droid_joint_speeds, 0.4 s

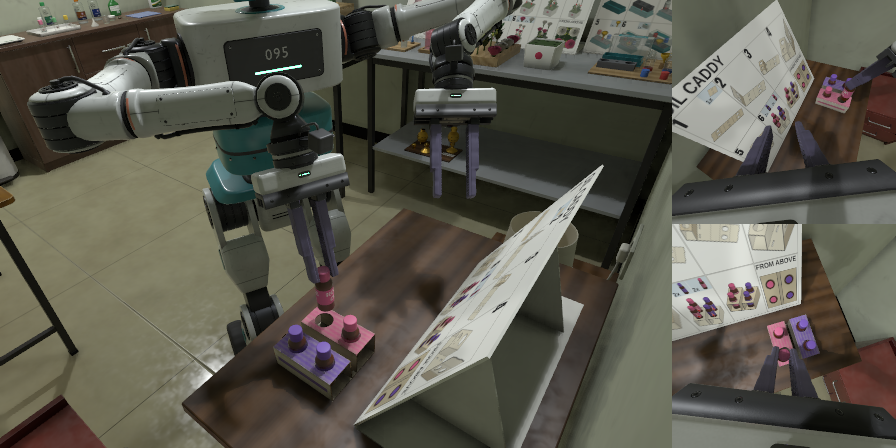R joints 94 28 -88 96 -106 84 -113, 560 -93 142, 37 1 -93, 2 -100 0, 19. L joints 118 55 -113 118 -102 48 -140, 544 154 203, 58 -33 -74, -50 -87 0, 42. Torso joints 280. Camera 1035 -267 582, -75 32 -58, 42 91 -5

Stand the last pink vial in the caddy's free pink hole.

[-0.01, 0.01, -0.01, -0.04, -0.02, -0.01, 0.00, 0.99, 0.00, 0.00, 0.00, 0.00, 0.00, 0.00, 0.00, 0.67, 0.000]
